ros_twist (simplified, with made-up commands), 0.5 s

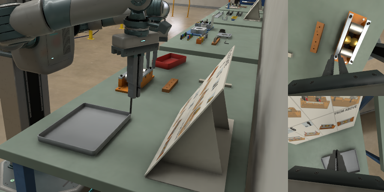R 693 -420 156, 0 0 -100, -39 -92 0, 4. L 547 111 70, 0 0 -100, -88 -47 0, 16. Base. Camera 986 -1111 467, -33 86 -39, 93 38 5

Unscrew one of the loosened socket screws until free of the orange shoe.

right_twist: {linear: {x: 0.000, y: 0.000, z: 0.000}, angular: {x: 0.00, y: 0.00, z: 0.00}}
right_gripper: {position: 0.000}
left_twist: {linear: {x: 0.000, y: 0.000, z: 0.000}, angular: {x: 0.00, y: 0.00, z: 1.90}}
left_gripper: {position: 0.000}
cmd_vel: {linear: {x: 0.000, y: 0.000}, angular: {z: 0.000}}
